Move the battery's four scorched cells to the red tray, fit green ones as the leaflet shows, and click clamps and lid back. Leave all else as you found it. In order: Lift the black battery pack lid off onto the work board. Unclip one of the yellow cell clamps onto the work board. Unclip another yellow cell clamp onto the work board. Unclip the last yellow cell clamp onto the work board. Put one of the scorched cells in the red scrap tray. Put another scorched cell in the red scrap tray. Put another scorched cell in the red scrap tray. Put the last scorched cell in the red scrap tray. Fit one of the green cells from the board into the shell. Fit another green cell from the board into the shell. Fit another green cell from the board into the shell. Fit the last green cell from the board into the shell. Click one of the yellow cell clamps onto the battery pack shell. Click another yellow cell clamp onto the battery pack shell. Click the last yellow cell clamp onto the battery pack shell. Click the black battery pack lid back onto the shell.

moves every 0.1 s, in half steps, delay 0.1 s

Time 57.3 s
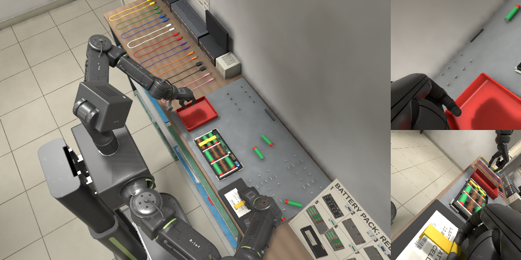C558 R522827362495600508450490586004t514527589i515550592m506537553r491535547l482535543e500757286 L467816477509599504408510462012t513478605i513443606m506463562r492466555l482467550e380750504

R517538455
R506530479
hold
hold
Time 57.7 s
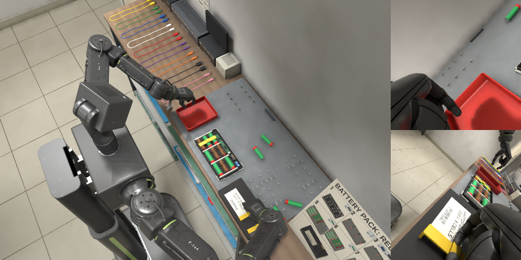C558 R525832354494599509450490586004t515527590i515549592m506537553r491536547l482535543e497758283 L467816477509599504408510462012t513478605i513443606m506463562r492466555l482467550e380750504

hold
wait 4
R498500502
hold
hold
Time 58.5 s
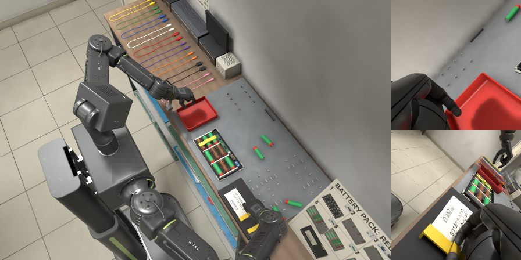C558 R525833354494600508450490586004t515527590i515549592m506537553r491536547l482535543e498758283 L467816477509599504408510462012t513478605i513443606m506463562r492466555l482467550e380750504

hold
Rt500509497i502489493
Rt500503499i501496498
Rt500499500i500501500
Rt500499500
